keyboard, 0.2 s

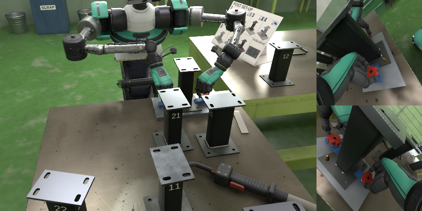R 33 656 1057, 0 100 0, 47 0 -88, 16, tips 12 25 124, 16 67 126, 6 45 63, -10 43 56, -22 42 51. L 205 657 1082, 0 100 -1, 92 0 39, 17, tips 24 -24 124, 15 -66 125, 6 -45 63, -10 -43 56, -22 -42 51. Base. Camera 722, 0 55 83, 100 0 0

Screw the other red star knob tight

R> thumb -8 -19 5 index -1 18 6 L> thumb 5 16 4 index -3 -18 6
